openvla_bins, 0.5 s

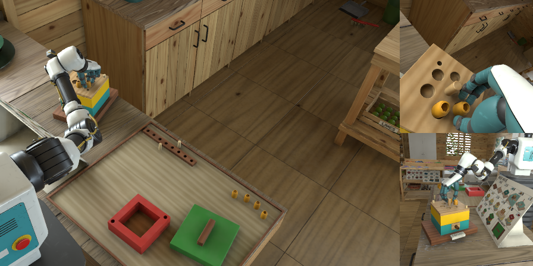R -460 -209 1690, -10 69 72, 32 -67 67, 25, tips 15 26 125, 24 66 125, 6 66 126, -10 43 57, -22 42 51. Base. Camera 1288, 10 -69 -72

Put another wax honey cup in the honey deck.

129 114 114 128 128 128 64 128 129 127 128 128 128 128 128 128 128 126 133 129 127 134 128 128 128
